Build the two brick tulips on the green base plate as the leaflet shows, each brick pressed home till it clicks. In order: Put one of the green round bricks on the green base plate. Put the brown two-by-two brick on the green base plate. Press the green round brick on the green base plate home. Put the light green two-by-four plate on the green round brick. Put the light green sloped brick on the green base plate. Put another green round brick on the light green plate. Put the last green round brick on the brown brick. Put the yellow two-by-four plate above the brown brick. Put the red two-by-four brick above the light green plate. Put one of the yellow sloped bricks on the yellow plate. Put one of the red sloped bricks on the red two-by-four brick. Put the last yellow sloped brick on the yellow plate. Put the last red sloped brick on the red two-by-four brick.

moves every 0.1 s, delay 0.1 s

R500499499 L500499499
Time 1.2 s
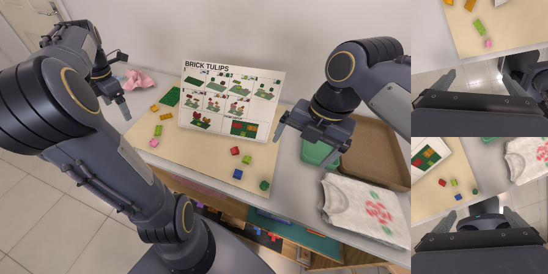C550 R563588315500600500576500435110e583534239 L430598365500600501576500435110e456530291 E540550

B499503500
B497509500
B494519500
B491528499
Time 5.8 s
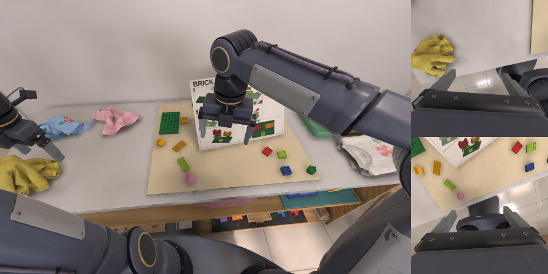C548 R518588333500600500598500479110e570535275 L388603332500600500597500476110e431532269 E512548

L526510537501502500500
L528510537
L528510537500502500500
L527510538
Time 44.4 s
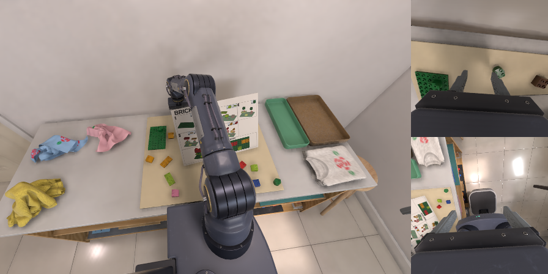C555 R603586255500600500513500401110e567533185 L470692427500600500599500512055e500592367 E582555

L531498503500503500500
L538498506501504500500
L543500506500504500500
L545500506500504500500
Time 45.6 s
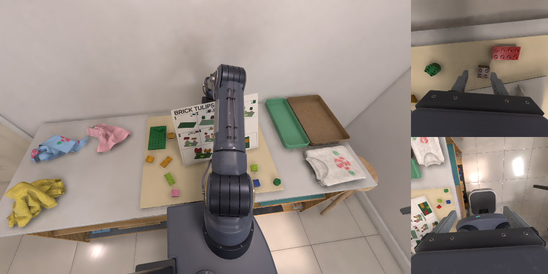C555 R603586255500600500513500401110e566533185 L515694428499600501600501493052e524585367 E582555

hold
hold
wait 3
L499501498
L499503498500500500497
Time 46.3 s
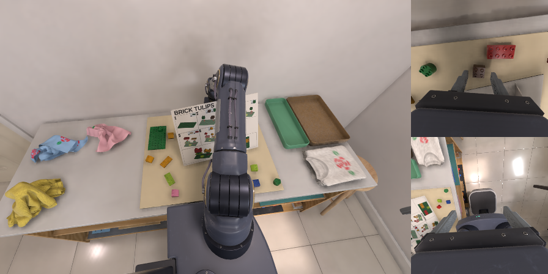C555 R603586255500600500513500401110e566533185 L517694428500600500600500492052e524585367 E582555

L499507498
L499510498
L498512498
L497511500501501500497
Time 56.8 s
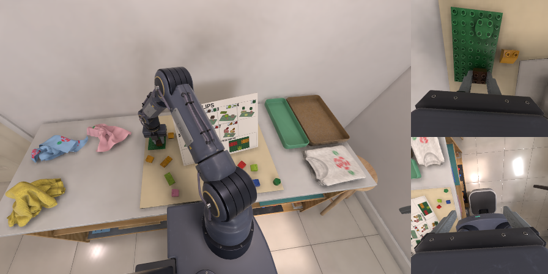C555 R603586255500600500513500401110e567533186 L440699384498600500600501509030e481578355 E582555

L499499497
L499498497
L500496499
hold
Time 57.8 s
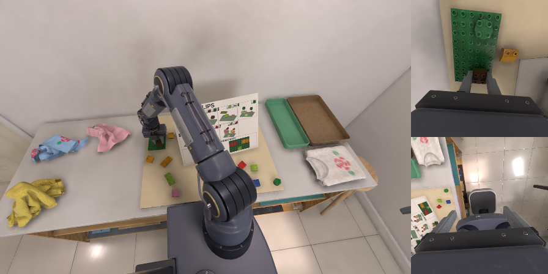C555 R603586255500600500513500401110e567533185 L440698384499600500600501509030e481578355 E582555

hold
hold
L500500499
hold
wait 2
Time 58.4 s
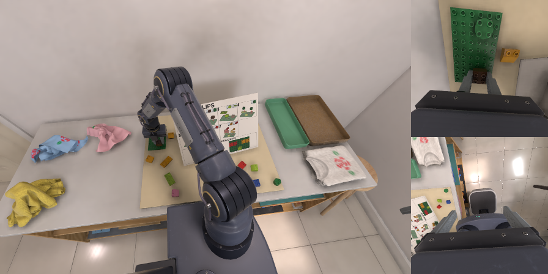C555 R603586255500600500513500401110e567533185 L441699384499600500600501509030e481578355 E582555

L500501500
L500502500
L500503499
L500505499
L500506499
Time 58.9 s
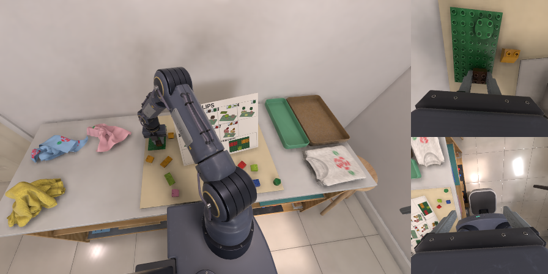C555 R603586255500600500513500401110e567533186 L440699384499600500600501509030e480579355 E582555

L500506499
L500506499
L500507499
hold
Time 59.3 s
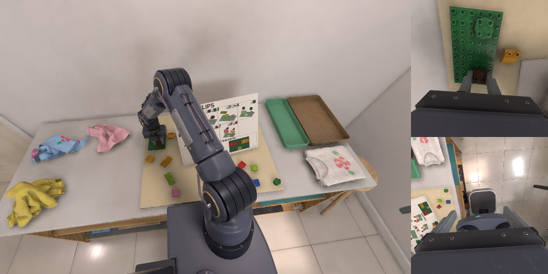C555 R603586255500600500513500401110e566533186 L440700384500600501600500509030e480579356 E582555

hold
L500510499
L500511499
L500512499
L500511499
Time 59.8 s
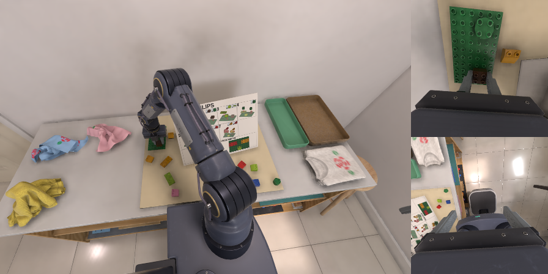C555 R603586255500600500513500401110e566533186 L440700384499600501600500509030e479580356 E582555

L500509498
L499506498
L499504498
L499502498
L499500498
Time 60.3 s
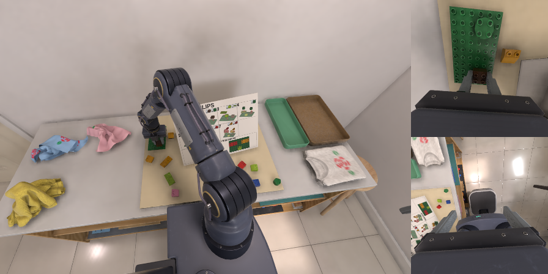C555 R603586255500600500513500401110e567533186 L440700384500600501600500509030e480579355 E582555

L500498498
hold
hold
hold
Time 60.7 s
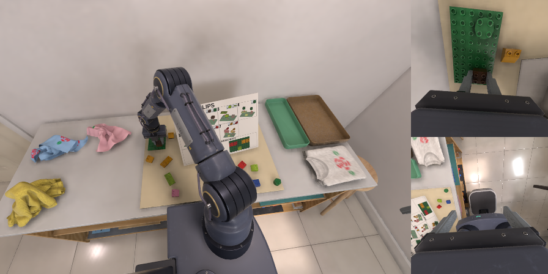C555 R603586255500600500513500401110e567533185 L440699383499600500600501509030e480579355 E582555

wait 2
L500500499501499500515
L500500499501499500514
L500500499500500500500
hold
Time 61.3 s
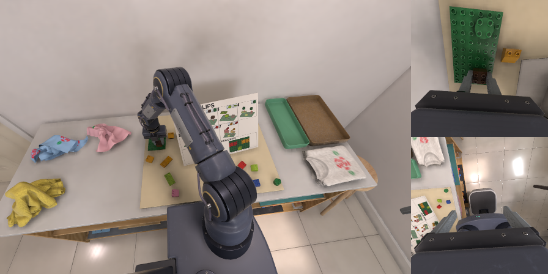C555 R603586255500600500513500401110e567533185 L440700383499600501600501510030e480579355 E582555

hold
hold
L500498499
L500492499
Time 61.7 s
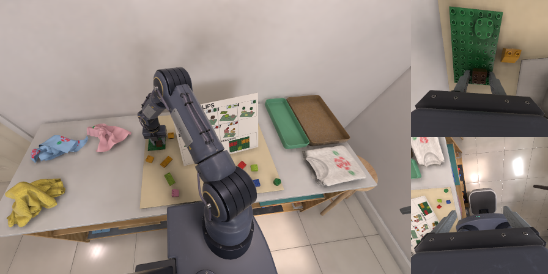C555 R603586255500600500513500401110e567533185 L441700383499600500600501509044e480579355 E582555

L499485499
L499482500
L499483500
L500489500
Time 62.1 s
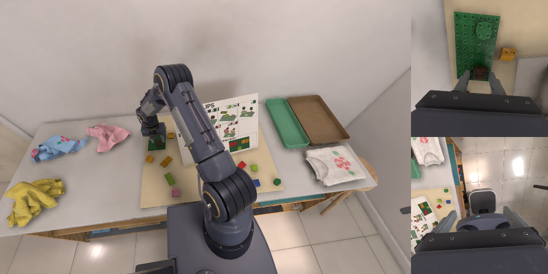C555 R603586255500600500513500401110e567533185 L440693384499600500600501509044e482574353 E582555

hold
hold
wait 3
L499499502500500500497
L498499506500500500489
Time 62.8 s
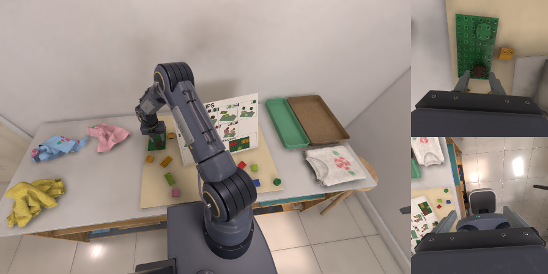C555 R603586255500600500513500401110e567533185 L440692384499600500600501509044e482574353 E582555

L499499513
L499498520500500500479
L498498524
L498499525500500500480
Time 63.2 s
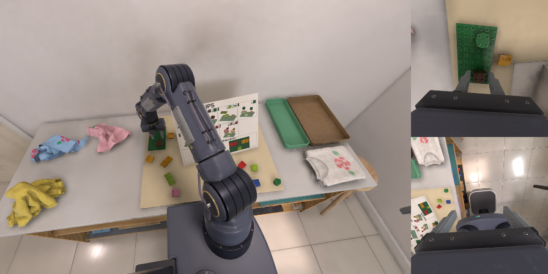C555 R603586255500600500513500401110e567533185 L440692391499600500600501509026e483578356 E582555

L497499527
L496500527501501500495
L496501525
L497501520
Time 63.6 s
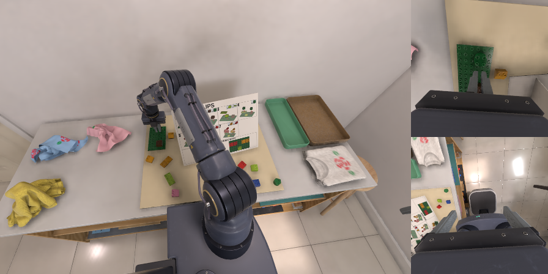C555 R603586255500600500513500401110e567533185 L438692402499600500600501509006e482585358 E582555

L499503512
L500504505
L500503501
hold
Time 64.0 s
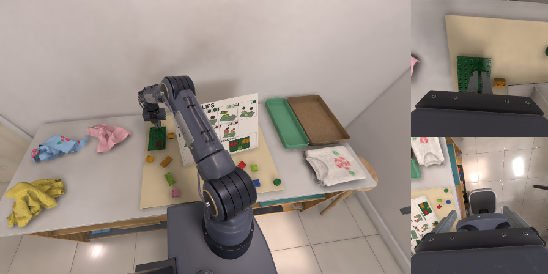C555 R603586255500600500513500401110e567533185 L438693407499600500600500509006e482589359 E582555

hold
hold
L500500500
L501502500
L501503500
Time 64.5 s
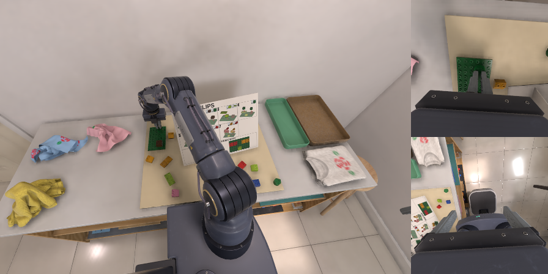C555 R603586255500600500513500401110e567533185 L438694407499600501600500509006e482590360 E582555

L501503500
L500503499
L500503499
L500504499
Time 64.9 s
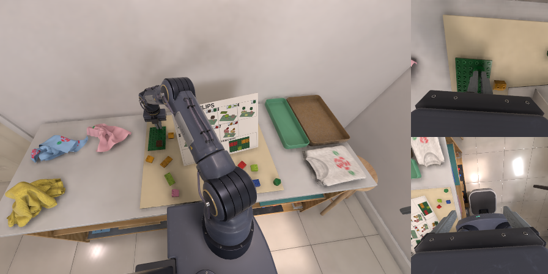C555 R603586255500600500513500401110e567533185 L438695407499600501600501509006e482590360 E582555

L500506499
L500508499
L500508499
L500509499
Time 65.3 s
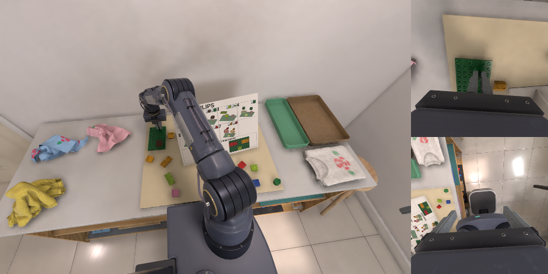C555 R603586255500600500513500401110e566533186 L438696408499600501600501509006e482591361 E582555

L499511499
hold
hold
hold
L500505499
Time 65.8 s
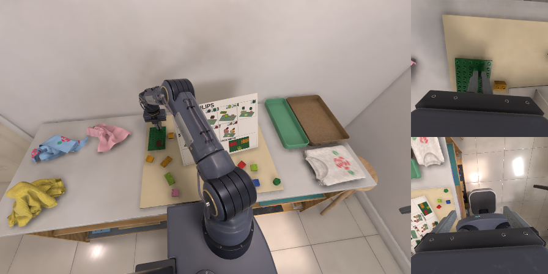C555 R603586255500600500513500401110e566533186 L438696408500600501600500509006e481592361 E582555

L501499498500500500504
L500489493
L500479486500500500516
L500476473501499500500
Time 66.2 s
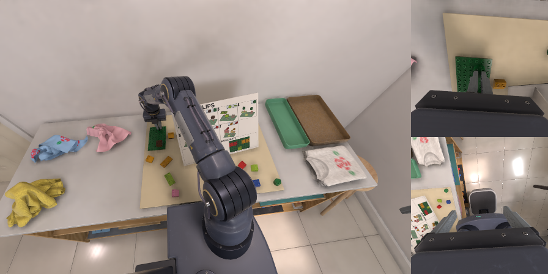C555 R603586255500600500513500401110e567533185 L438692405499600500600500509006e483586359 E582555

L501482461500498500524
L503491455500496500500
L506497455500496500507
L506498453500495500500
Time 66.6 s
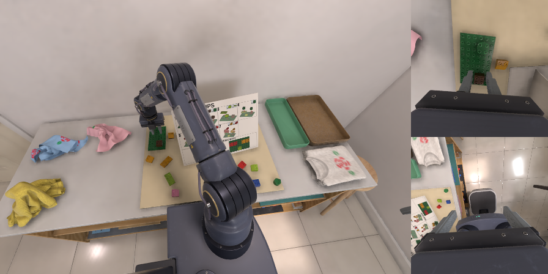C555 R603586255500600500513500401110e567533185 L439687387499600501599501513037e483572353 E582555

L506498455499495500508
L506498455499495500500e504484492
L508499454500495499506e509488496
L510499454500495499500e510489498
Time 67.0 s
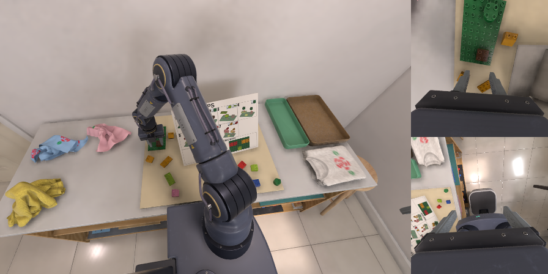C555 R603586255500600500513500401110e567533185 L442687368499600501598500521051e485565349 E582555

L511500455500494500500e507491497
L515504458500492500500e505494498
L519510460499489500500e504499501
L523514461499487500500e503504505
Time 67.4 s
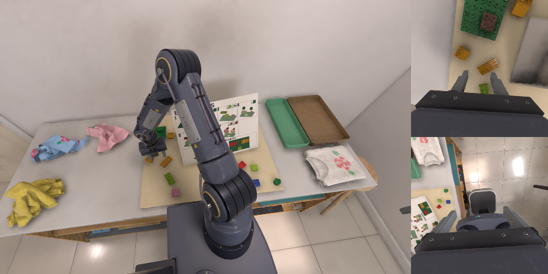C555 R603586255500600500513500401110e567533186 L448689351499600501595500532051e487562349 E582555

L524514461500487500500e501507506
L522512463500489500500e500507505
L519509467500490500500e500508505
L514506477500492500500e500507505
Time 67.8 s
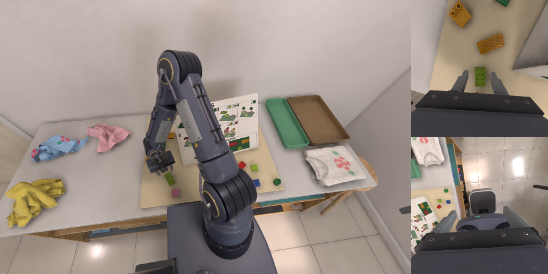C555 R603586255500600500513500401110e567533186 L457694335499600500588501548051e487564351 E582555

L509503485500495500500e500505504
L504502492
hold
hold
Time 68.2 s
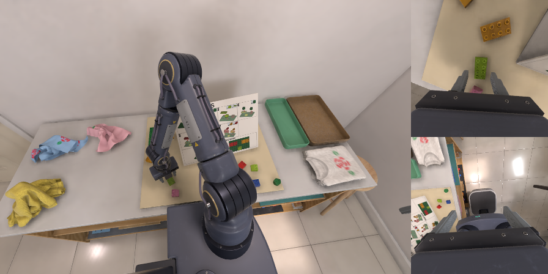C555 R603586255500600500513500401110e567533186 L460695331499600500586501551051e487566351 E582555

L500499499
hold
L500501500
L500504501500499499497e502507505
L499508502e501511507
L499512502500499500500
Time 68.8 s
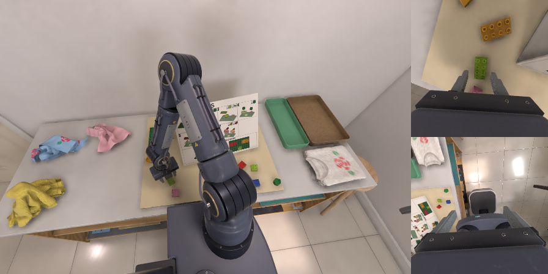C555 R603586255500600500513500401110e567533186 L460696332500600500585500552051e488568353 E582555

L499513502
L499513501500499500494
L499509501
L499505501
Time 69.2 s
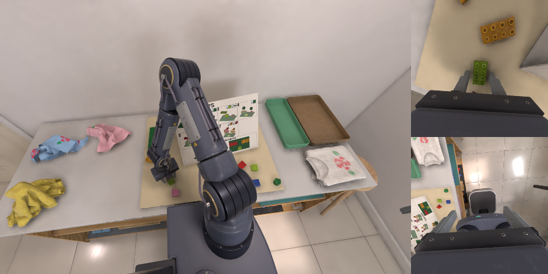C555 R603586255500600500513500401110e567533186 L459702333500600500585500553045e486573355 E582555

L500502500
hold
hold
hold
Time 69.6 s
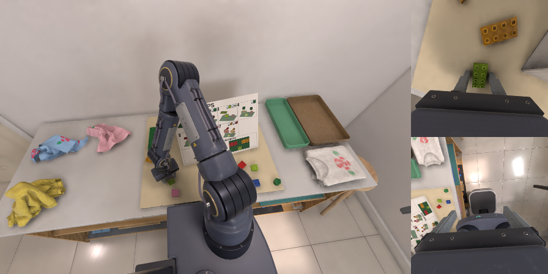C555 R603586255500600500513500401110e567533186 L459703333500600500585500553045e485574355 E582555

L500499499500500500460
L500499499500500500460
L499500499500500500460
L499500499501500500460
hold
L500500500500500500500
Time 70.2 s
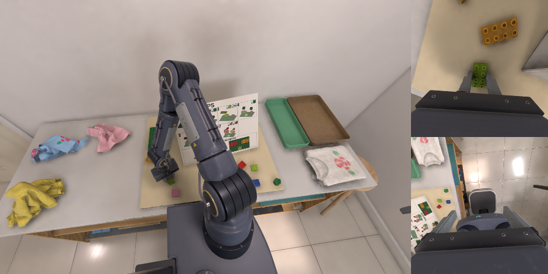C555 R603586255500600500513500401110e567533186 L459703333499600501585500553031e485574355 E582555

hold
hold
hold
L500500499
hold
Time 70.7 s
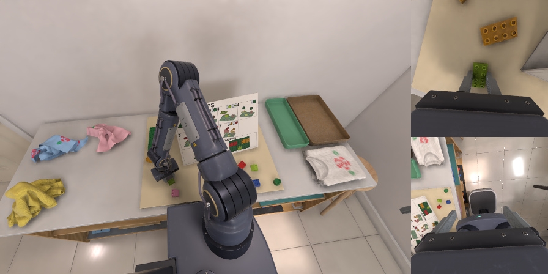C555 R603586255500600500513500401110e567533186 L459703333499600500585500553031e485574355 E582555

hold
L500494498
L500488498
L498480501500501500500
L495476507500502500500
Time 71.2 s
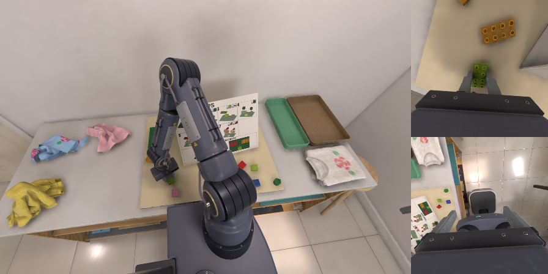C555 R603586255500600500513500401110e567533186 L459698333499600500585500553031e487570354 E582555

L489479518500506500500
L483486527500511500500
L478490534500513500500
L477492534500513500500
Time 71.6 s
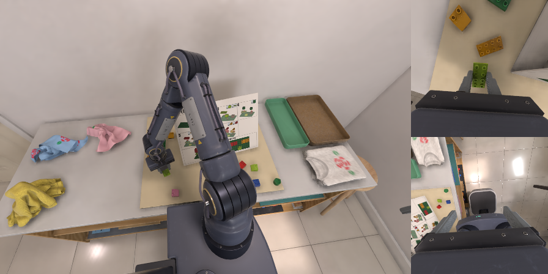C555 R603586255500600500513500401110e567533186 L452691344499600500591500541031e493566354 E582555

L478493535500513500500
L479493535501512500500
L484495537501509500500
L489497539500507500500
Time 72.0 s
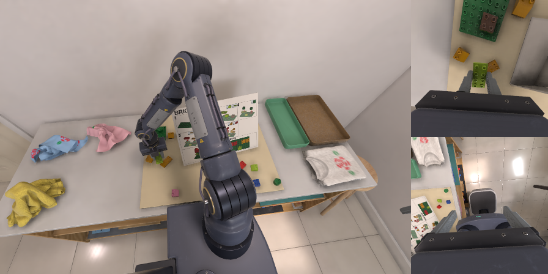C555 R603586255500600500513500401110e567533185 L444689359500600500597500525031e495570357 E582555

L491498541500505501500
L492499540501504501500
L494499542501504500500
L495499542500504500500
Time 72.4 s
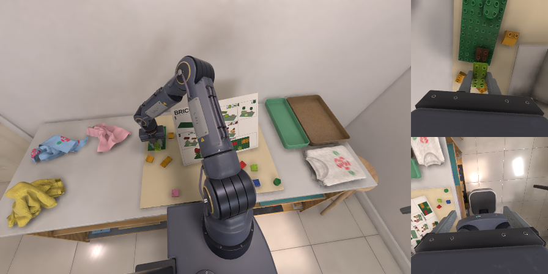C555 R603586255500600500513500401110e567533185 L441689377499600500598500518031e496576361 E582555

L496500540500504500500
L496500539501504500500
L495501540501504500500
L494503537500503500500
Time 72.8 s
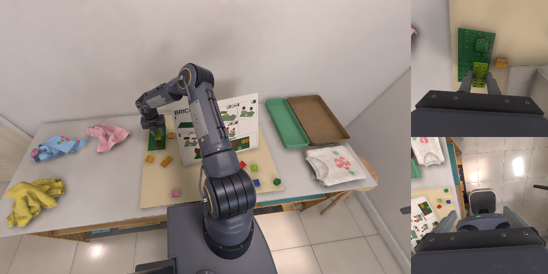C555 R603586255500600500513500401110e567533185 L440689395500600500599500512031e496585364 E582555

L494507534500502500500
L495510529501501500500
L498511518
L500510507
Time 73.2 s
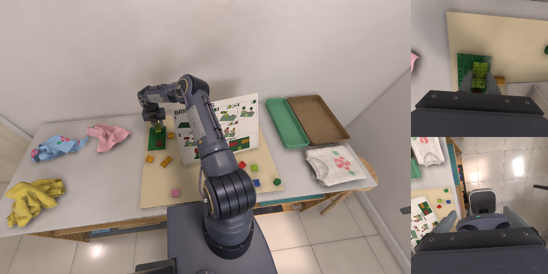C555 R603586255500600500513500401110e567533185 L438693407500600500599500510031e493595365 E582555

L500506501
hold
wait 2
L500500499
L499501499
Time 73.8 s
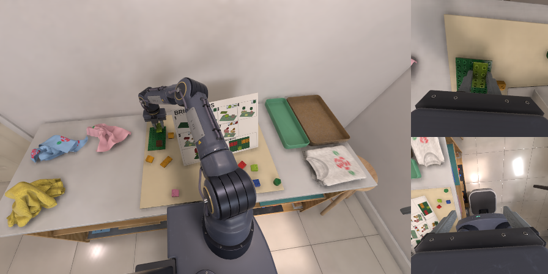C555 R603586255500600500513500401110e567533185 L438695407500600500599500510031e492597365 E582555

L499501498
L500501498
hold
hold
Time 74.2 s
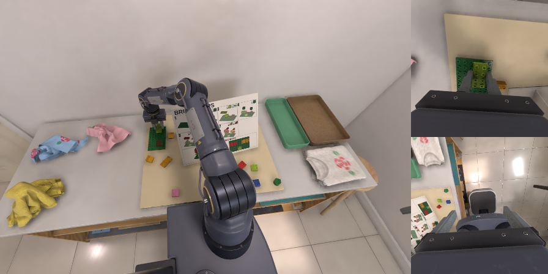C555 R603586255500600500513500401110e567533185 L438695407500600500599500510031e492597365 E582555

hold
L500500498
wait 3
L501501499
L501503499
L500504499
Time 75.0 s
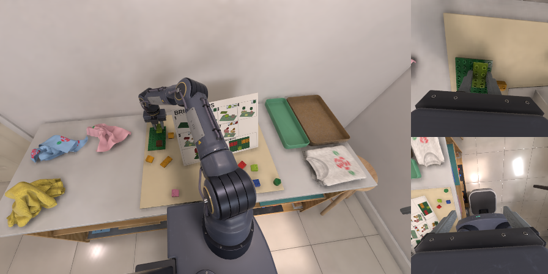C555 R603586255500600500513500401110e567533185 L438696407499600500599501510031e492597365 E582555

L500505498
L500506498
L500508498
L500508498
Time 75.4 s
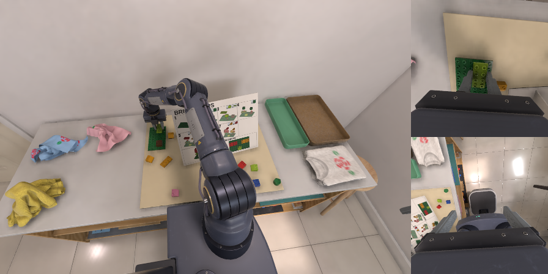C555 R603586255500600500513500401110e567533186 L438696407499600501599500510031e492598366 E582555

L500509498
L500510499
L500511499
hold
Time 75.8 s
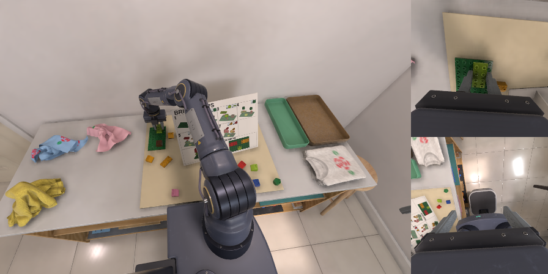C555 R603586255500600500513500401110e566533186 L438697408499600501599500510031e491598366 E582555

hold
L500509499
L500507499
L500505499
L500503499
